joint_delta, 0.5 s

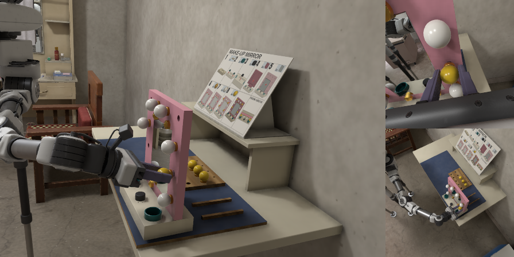R joints 75 77 -61 49 -57 68 -67, 829 -451 166, 83 45 -34, 48 -88 0, 32. Torso joints 549. Base. Camera 909 -1170 501, -2 96 -28, 100 4 7

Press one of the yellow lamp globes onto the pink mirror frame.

R488501500491499495498491 B500500500
